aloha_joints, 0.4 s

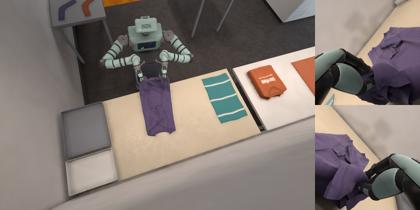R joints 92 64 -55 133 82 -109 115, 523 -108 169, 29 3 -96, 95 12 29, 0, tips 15 37 103, 18 50 106, 2 48 105. L joints 80 52 -41 132 86 -129 118, 523 103 170, 29 -2 -96, -95 8 -29, 0, tips 15 -37 102, 19 -51 106, 4 -49 105. Torso joints 137. Base. Camera 1237 -118 1430, -33 8 -94, 18 98 3
[1.405, 0.913, -0.710, 2.304, 1.505, -2.250, 2.058, 0.00, 0.015, -0.037, 0.102, 0.019, -0.051, 0.106, 0.004, -0.049, 0.105, 1.598, 1.112, -0.965, 2.326, 1.424, -1.897, 2.000, 0.00, 0.015, 0.037, 0.103, 0.018, 0.050, 0.106, 0.002, 0.048, 0.105, 0.137, 0.000, 0.000, 0.000]

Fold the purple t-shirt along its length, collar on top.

[1.405, 0.889, -0.684, 2.214, 1.466, -2.192, 1.952, 0.00, 0.017, -0.064, 0.086, 0.016, -0.027, 0.094, 0.004, -0.039, 0.099, 1.592, 1.096, -0.951, 2.247, 1.412, -1.849, 1.919, 0.00, 0.018, 0.065, 0.086, 0.016, 0.025, 0.093, 0.004, 0.036, 0.099, 0.136, 0.000, 0.000, 0.000]
